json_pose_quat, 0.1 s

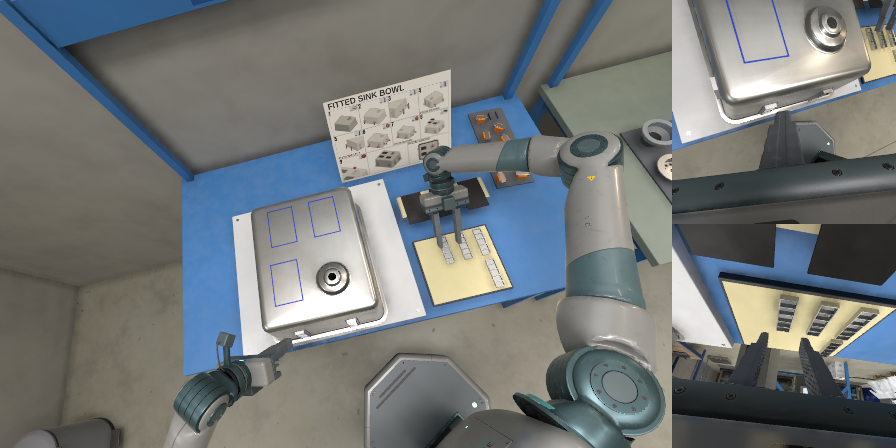R 409 -433 53, -60 35 -72, -50 -87 0, 46. L 491 111 207, 8 -49 -87, -60 -72 35, 0. Base. Camera 311 -39 1018, 37 -17 -91, -67 -73 -13
{"right": {"position": [0.409, -0.433, 0.053], "rotation": [0.097, -0.895, 0.241, 0.362], "gripper": 0.046}, "left": {"position": [0.491, 0.111, 0.207], "rotation": [0.228, 0.921, -0.295, 0.114], "gripper": 0.000}, "base": [0.000, 0.000, 0.000]}

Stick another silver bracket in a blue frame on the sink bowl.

{"right": {"position": [0.409, -0.432, 0.048]}}
